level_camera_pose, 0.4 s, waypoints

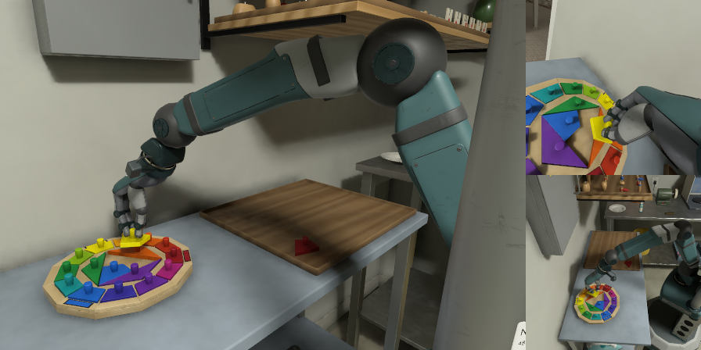R -249 292 613, 0 100 -7, -84 3 54, 5, tips 15 35 125, 24 56 126, 7 53 125. Base. Camera 367, 0 28 96, 100 -1 0
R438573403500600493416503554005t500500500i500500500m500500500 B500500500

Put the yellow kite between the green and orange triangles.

R431576399499600493415503553000t502505499i499497499m500499500
